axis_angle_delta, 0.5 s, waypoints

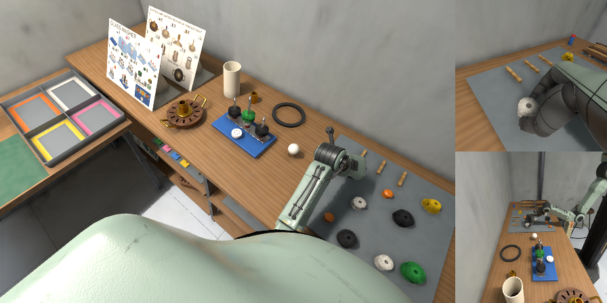R 694 6 50, 37 22 -90, 51 -86 0, 21, tips 19 27 148, 20 83 150, 8 52 85, -13 49 75. Base. Camera 84 48 767, 42 38 -82, 67 -74 0

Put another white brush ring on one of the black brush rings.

position: 0.1 8.7 5.8; rotation: 0.03 0.13 0.99 3.4; gripper: 0.6; thumb: 0.1 1.6 -0.3; index: 0.2 -1.5 -0.3; middle: 0.0 0.0 -0.7; ring: 0.0 0.1 -0.5
